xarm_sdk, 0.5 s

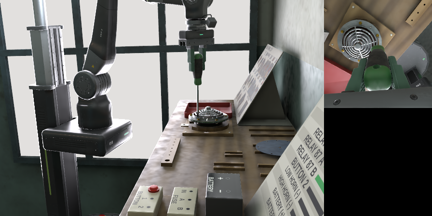R 543 -106 229, -1 0 -100, -59 -80 0, 31. Base. Camera 893 -1253 378, -38 90 -23, 93 38 -4
arm.set_servo_cartesian([542.9, -106.4, 229.1, 179.9, 0.3, -36.4])
arm.set_gripper_position(243)
base.move(0.0, 0.0, 0.0)

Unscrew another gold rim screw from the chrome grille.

arm.set_servo_cartesian([544.9, -105.2, 228.6, 179.7, 0.0, -99.2])
arm.set_gripper_position(165)
base.move(0.1, -0.1, 0.0)
